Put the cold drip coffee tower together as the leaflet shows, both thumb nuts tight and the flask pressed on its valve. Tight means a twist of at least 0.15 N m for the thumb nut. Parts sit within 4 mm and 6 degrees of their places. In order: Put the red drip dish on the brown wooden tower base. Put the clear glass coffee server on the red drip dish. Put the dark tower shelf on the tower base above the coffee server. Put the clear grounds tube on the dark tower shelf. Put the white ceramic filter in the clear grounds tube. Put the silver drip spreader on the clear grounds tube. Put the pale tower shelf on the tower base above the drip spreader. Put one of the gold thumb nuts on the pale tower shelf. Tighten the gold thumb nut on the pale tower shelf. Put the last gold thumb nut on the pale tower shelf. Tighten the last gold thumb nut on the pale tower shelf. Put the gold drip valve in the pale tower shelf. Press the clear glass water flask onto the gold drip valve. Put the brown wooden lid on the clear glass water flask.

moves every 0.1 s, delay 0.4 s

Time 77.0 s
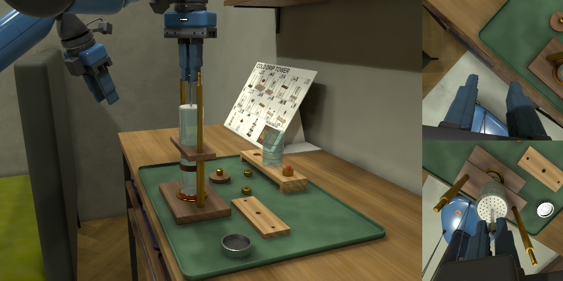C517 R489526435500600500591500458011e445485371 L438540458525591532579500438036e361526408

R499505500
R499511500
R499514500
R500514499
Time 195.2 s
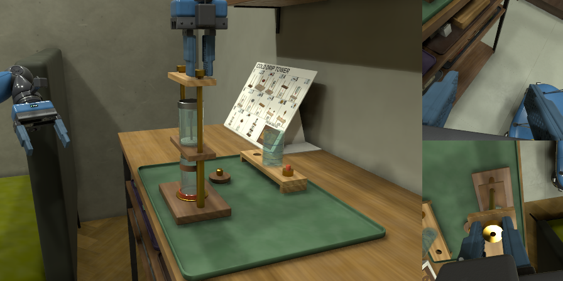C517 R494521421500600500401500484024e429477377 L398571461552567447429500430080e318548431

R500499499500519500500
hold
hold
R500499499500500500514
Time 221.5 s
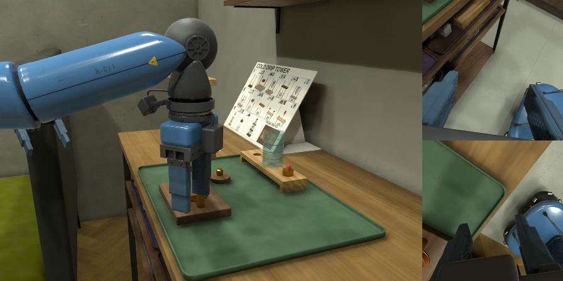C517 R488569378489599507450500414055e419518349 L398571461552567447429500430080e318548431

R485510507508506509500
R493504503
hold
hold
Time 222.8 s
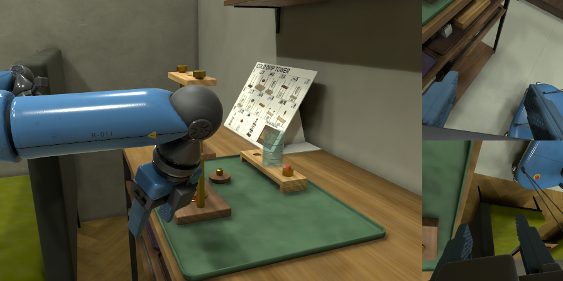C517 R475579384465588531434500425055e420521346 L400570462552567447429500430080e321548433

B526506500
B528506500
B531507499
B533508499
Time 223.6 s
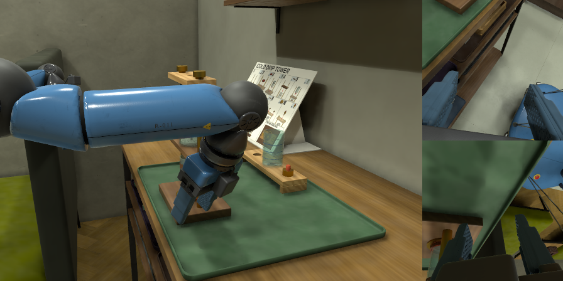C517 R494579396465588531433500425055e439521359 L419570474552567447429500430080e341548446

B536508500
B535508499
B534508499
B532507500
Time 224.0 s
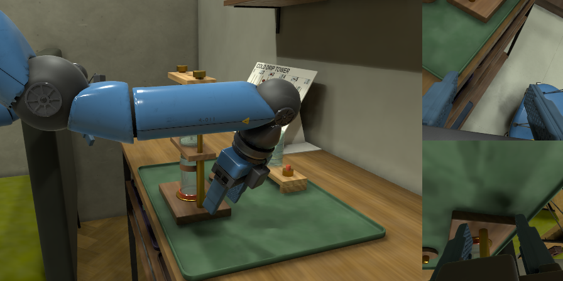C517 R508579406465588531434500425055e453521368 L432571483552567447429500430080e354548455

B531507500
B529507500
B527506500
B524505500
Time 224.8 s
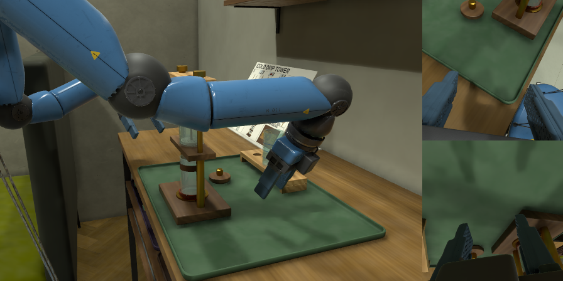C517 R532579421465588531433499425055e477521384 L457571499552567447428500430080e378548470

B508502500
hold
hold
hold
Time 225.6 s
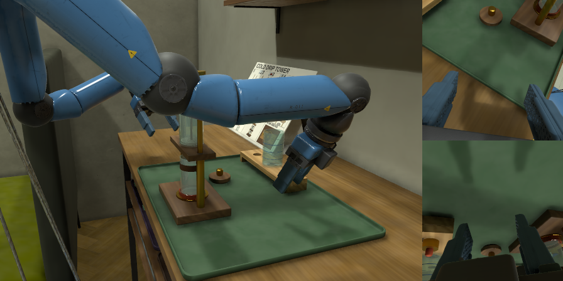C517 R540579426464588531433499425055e483521388 L465571504552567447428500430080e385548474

R503491517507516507500
R504489520509519508500
R505489521511521508500
R506490522513521507500
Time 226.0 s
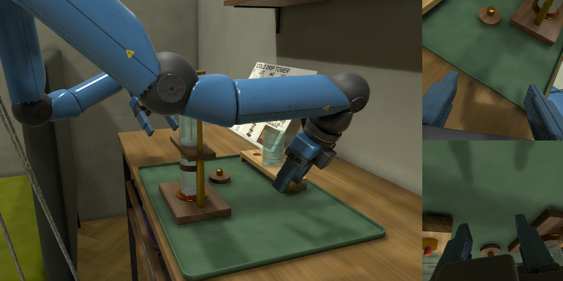C517 R540578428465587535430500429055e483521388 L465571504552567447428500430080e384548474

R506491523514520506500
R507492524515519505500
R507494525515519505500
R508497525516520504500
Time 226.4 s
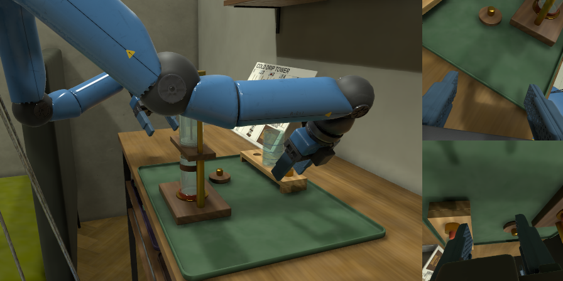C517 R542574437469575559411500454055e483522386 L464571504552567447428500430080e384548474

R508501525516520502500
R507506521514518501500
R505508516511515500500
R503506509507509499500
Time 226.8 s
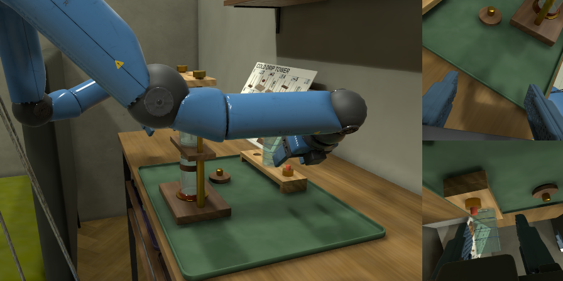C517 R545571449485557581402499482055e477527384 L464571504552567447428500430080e384548474

R501502503
hold
hold
R499506504
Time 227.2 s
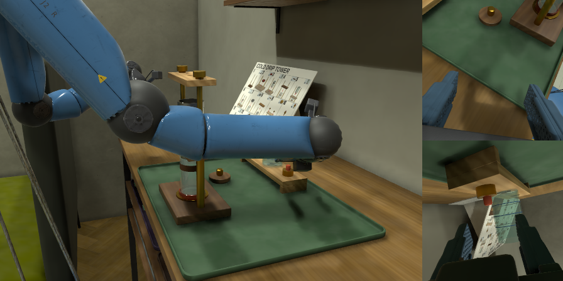C517 R548574456503543590400499503055e470532384 L464571504552567447428500430080e384548474

R499512508
R500515511
R500516512
R500514510
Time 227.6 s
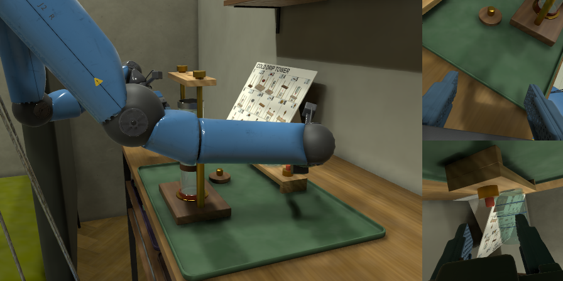C517 R548575456503542591400500504055e470532384 L464571504552567447428500430080e385548474

R500511507
R500506504
hold
hold
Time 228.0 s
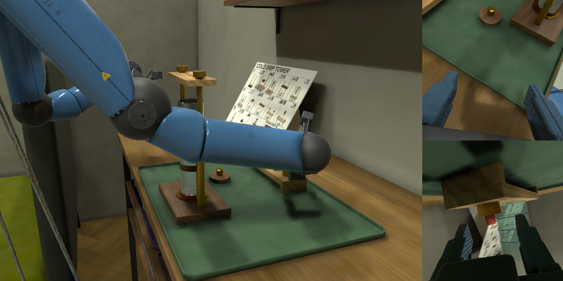C517 R547582461503542591400500504055e474529387 L464571504552567447428500430080e384548474

R500499499500500500460
R500500500500500500460
R500500500500500500460
R500499500500500500460
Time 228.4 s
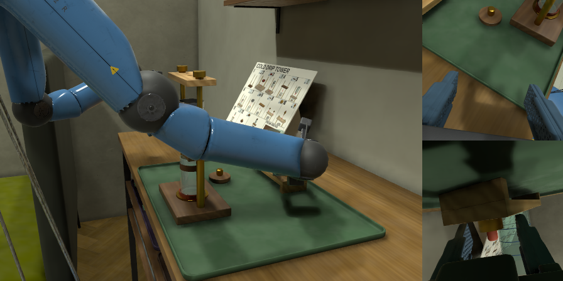C517 R547584462503542591400500504055e475528388 L464571504552567447428500430080e384548474

R500499500500500500464
hold
hold
hold
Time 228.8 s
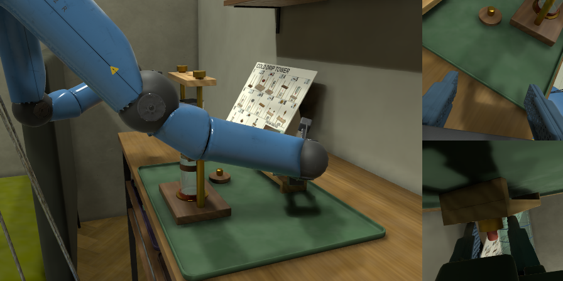C517 R548584462503542591400500504027e475528388 L464571504552567447428500430080e384548474

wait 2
R499492500
R499483500
R500478500
R499476499
R497475498
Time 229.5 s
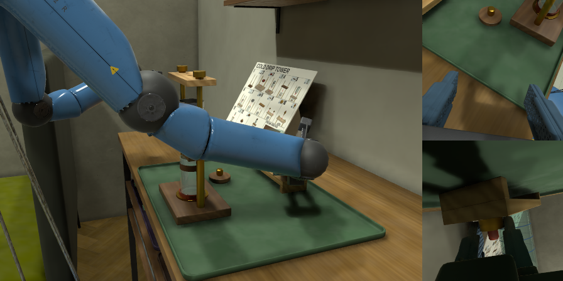C517 R548581462503542591400500504027e474528388 L465571504552567447428500430080e384548474

R492473498500500500500
R482472496
R472471494
R468473493
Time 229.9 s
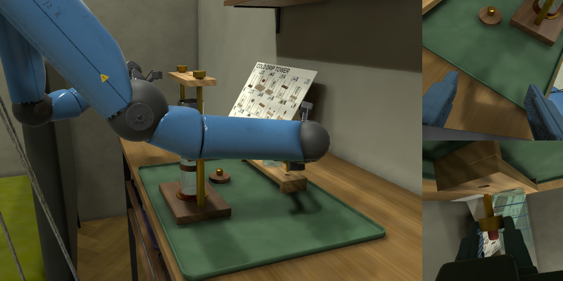C517 R547571462504542590400500504027e470532386 L464571504552567447428500430080e385548474

R469477493501500500500
R475483495501501500500
R482489496
R490495498
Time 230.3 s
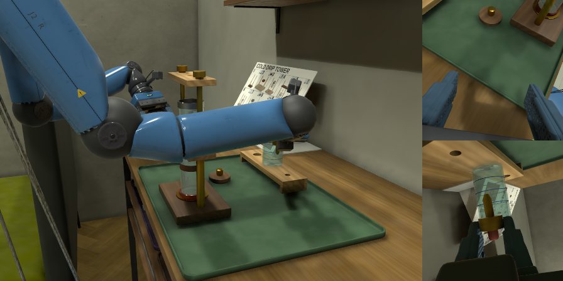C517 R537560459504543590400500504027e458539383 L465571504552567447428500430080e385548474

hold
hold
hold
R500498500
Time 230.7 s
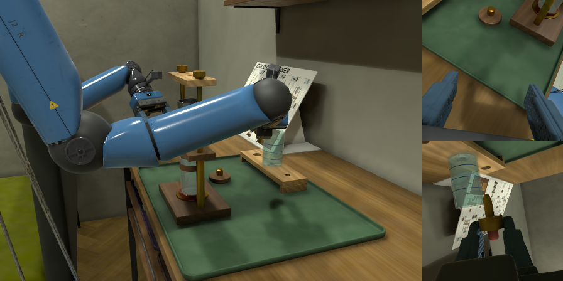C517 R528555457505542590400500506027e450542381 L464571504552567447428500430080e384548474

R500494500e500496500 L499495500e500495500
R500488500e500488500 L500488500e500488500
R500481500e500482500 L500481500e500482500
R500475499e500480500 L500475500e501480501
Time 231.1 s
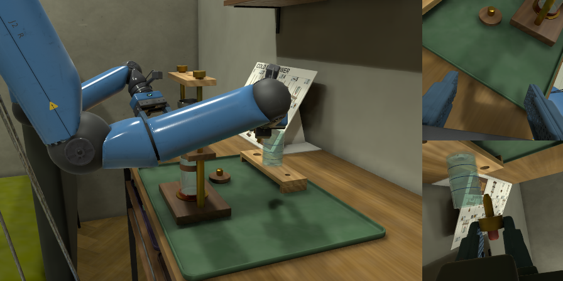C517 R528554457505542591400500505027e450542381 L464570504552567447428500430080e385548474

R499474499e500480500 L499474500e501480501
R499479500e500480500 L499479500e500480500
R500482500e500480500 L500481500e500480500
R500481500e500480500 L500481500e500480500
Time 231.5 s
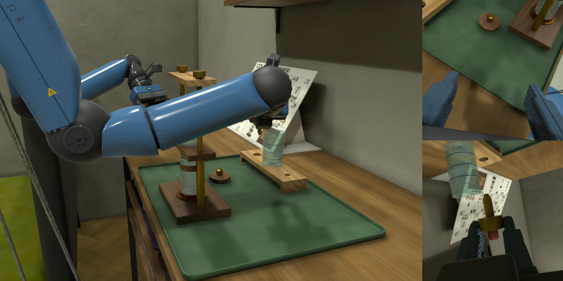C517 R528546457505542591400500505027e450535381 L465562504552567447428500430080e385541475

R500479500e500480500 L500480500e500480500
R500483500e499480500 L500483499e499480499
R500490500e499484500 L500490499e499484499
hold
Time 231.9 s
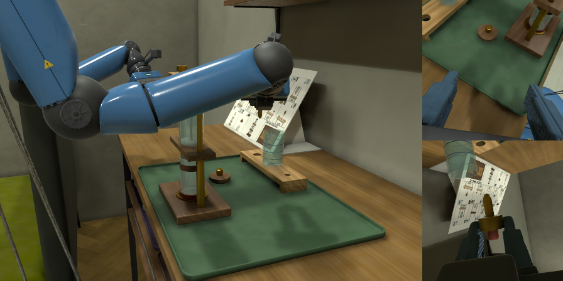C517 R528536457505542591400500505027e450526381 L464552504552567447428500430080e385532475

hold
hold
hold
hold
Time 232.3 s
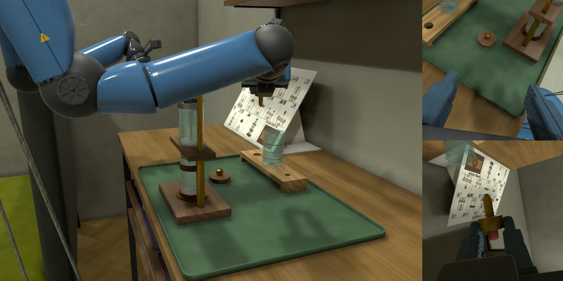C517 R528532457505542591400500505027e450520381 L464549504552567447428500430080e384525474

R492492495
R484484491
R477477486 L499499500
R471471483
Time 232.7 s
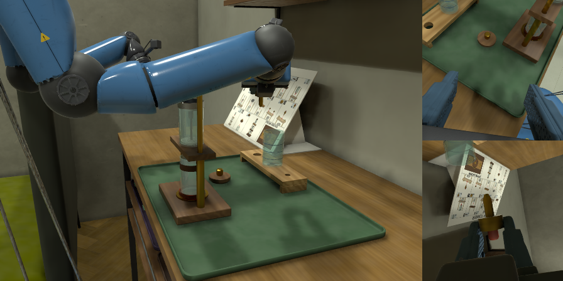C517 R528532457505542591400500505027e450520381 L465549504552567447428500430080e384525474

R467468481
R465467481
R462468482500499501500
R460471483500498501500
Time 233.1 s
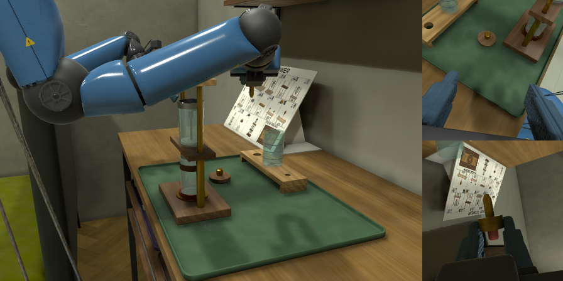C517 R519523451505542590400500506027e443523378 L464549504552567447428500430080e384525474

R459480484
R459490486
R469502490501499500500
R482510493
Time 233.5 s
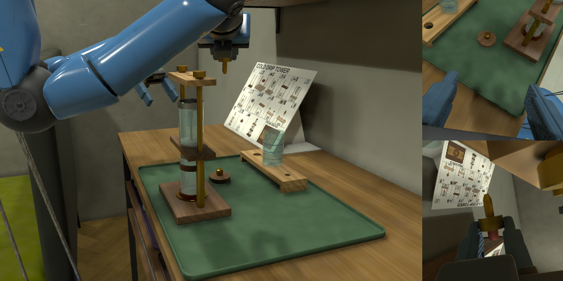C517 R502509443505543590400500505027e433525374 L464549504552567447428500430080e384525474

R493509497
hold
hold
hold
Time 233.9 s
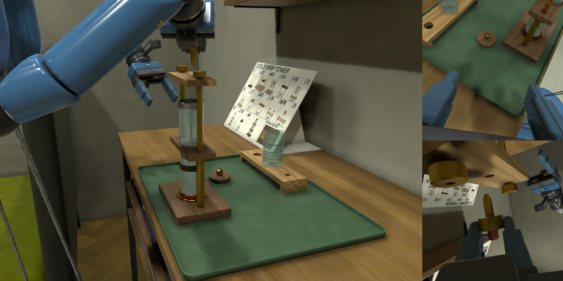C517 R489509438504542591400500504027e420525371 L464548504552567447428500430080e384525474

hold
R499502499
R500504499
R500505500
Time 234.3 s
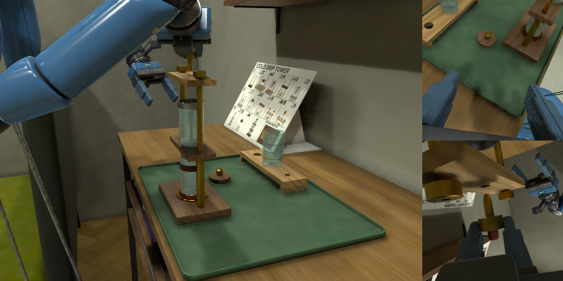C517 R489510438504542591400500504027e419525371 L465549504552567447428500430080e384525474

R500505500
R500505500
R500505500
R500505500
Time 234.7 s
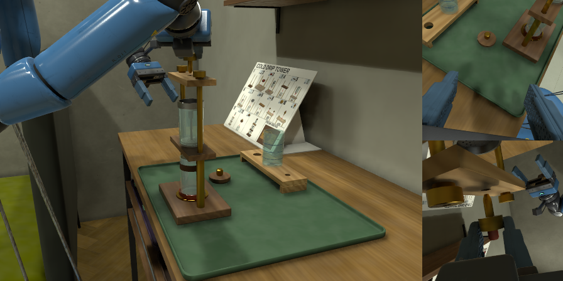C517 R489512438504542591400500504027e418525371 L464548504552567447428500430080e384525474

R500505499
R500505499
R500505500
R500506500
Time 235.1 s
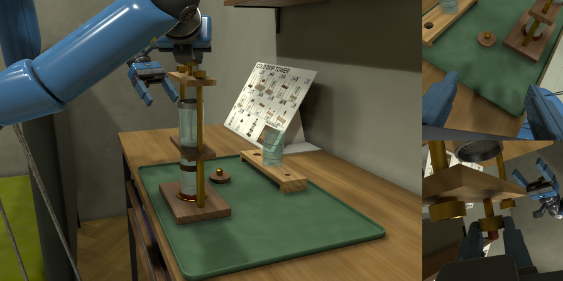C517 R489514438503542591400500504027e417525371 L464548504552567447428500430080e384525474

R500506500
R500505500
R499504500
R499503500
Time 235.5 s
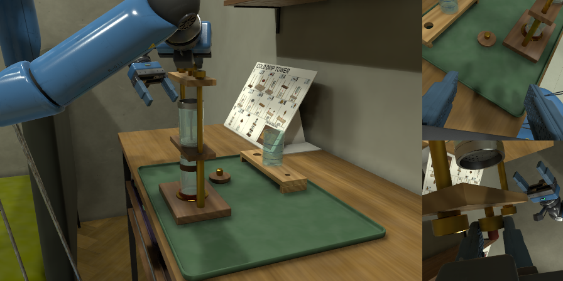C517 R489517437503542591400500504027e416525371 L464548504552567447428500430080e384525474

hold
hold
R500500500500500500517
hold
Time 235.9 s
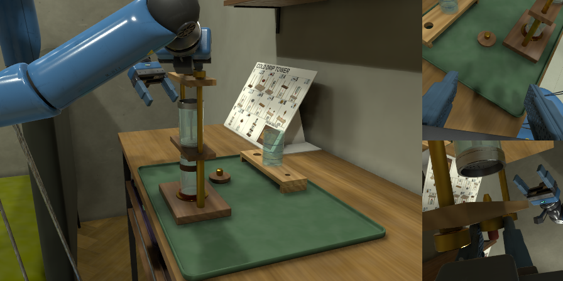C517 R489519437504542591400500504027e415525370 L464548504552567447428500430080e384525474

hold
hold
hold
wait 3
R500495497 L505500498500499500500
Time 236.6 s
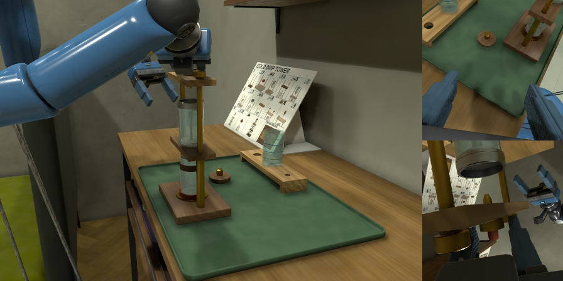C517 R489519437504542591400500504044e415525370 L464548504552567447428500430080e384525474

R500487491 L515500495499498499500
R498480487500498500500 L526500491498496498500
R493477486502496500500 L537500487497494497500
R483479489503493500536 L544500485496492496500
R468486494503490500500 L548500484496492495500
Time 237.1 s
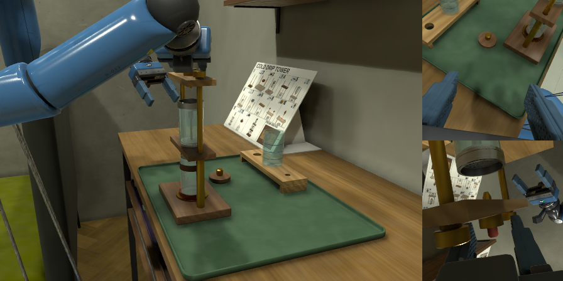C517 R489516436504542591400500504044e415525371 L467549503553566447429500429080e385525475

R457497499501488500500 L549500483496491494500
R452510502498488500500 L549500482496491494500
R454524503494488499500 L549500483496491494500
R461536503490488498500 L549501484497491494500
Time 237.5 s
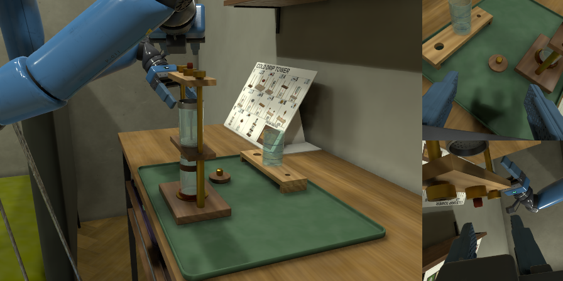C517 R478508431492539592400500492057e415525371 L489549496563560450438499421080e388525477

R469543501486488497500 L550502484497492495500
R476545497482490496500 L550504485497493495500
R480538493482493495500 L548507486498494495500
R483526489484496495500 L544511487498495495500
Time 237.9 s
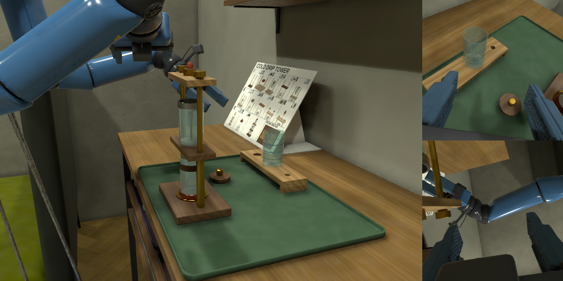C517 R461517432479547586403500476080e403524368 L508549489573552455448500415080e395524479

R487514490489498496500 L535513489498496496500
R494504495495499498500 L523514492499497497500
R499500499 L512512496499498498500
L505506499
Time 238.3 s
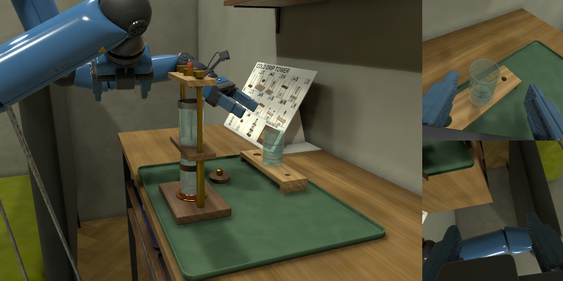C517 R452534429474569568406500465080e397522362 L530553483580545460455500411080e407522481

L501501500500499500500
hold
L499500500
L501502500
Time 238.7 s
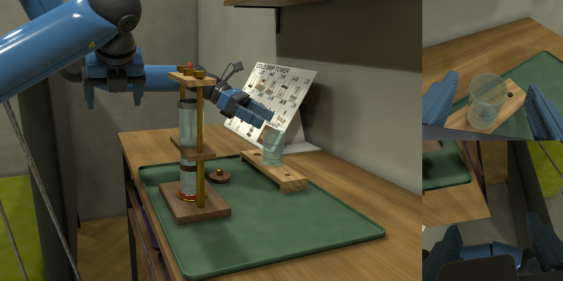C517 R450535428475572565407500464080e396521361 L537557481582542462458499409080e413520481

L504506499
L507511497
L508515496
L509517496
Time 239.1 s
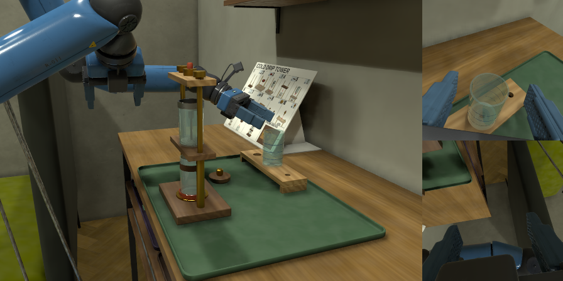C517 R450535428475572565407500464080e396522361 L537558481582542462458499409080e413520481

L509516495
L507513496
L505510497
L503506498
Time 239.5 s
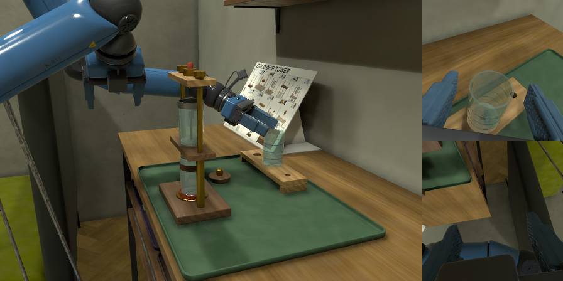C517 R451535428475572565407500464080e396522361 L541565479582542462458499409080e418518482

hold
L500500500
L500500500501500500460
L500500500501500500460
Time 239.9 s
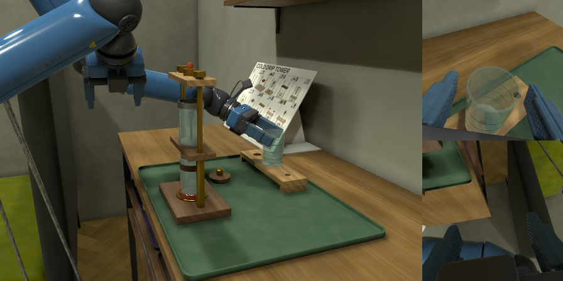C517 R451535428475572565407500464080e396522361 L543569478582542462458499409080e422516482

L500500500500500500460
L500500500500500500460
L500499500500500500460
L500500500500500500490
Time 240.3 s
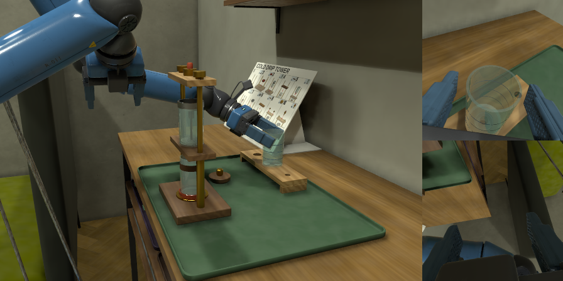C517 R450535428475572565407500464080e396522361 L543569478582542462458500409077e422516482

L500500500500500500490
L500500500500500500490
hold
hold
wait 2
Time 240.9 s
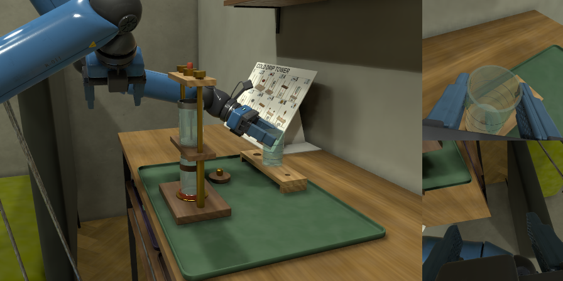C517 R450535428475572565407500464080e396522361 L543569478582542462458500409056e422516482

L500491500
L500481500
L499476499500502500500
L497473497500504500500
L493467493500507499500
L488462487499510499500
L483459483499511500500
